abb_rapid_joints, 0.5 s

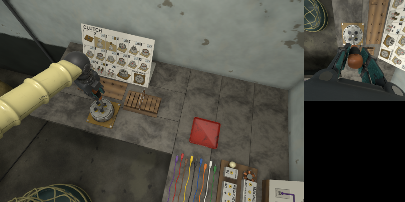R joints 154 -5 -2 88 6 -64 95, 794 -188 283, 3 0 -100, 99 -13 3, 31. Torso joints 480. Base. Camera 543 -581 1071, 37 17 -91, 41 -91 0
MoveAbsJ [153.6,-5.2,-2.2,87.6,6.4,-64.3,95.5], vmax, fine, tool0;
g_MoveTo 31.0;
Set_torso [479.5];
Set_base [0.0,0.0,0.0];

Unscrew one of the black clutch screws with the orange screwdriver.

MoveAbsJ [155.1,-6.1,-1.7,91.2,6.8,-63.2,95.8], vmax, fine, tool0;
g_MoveTo 0.5;
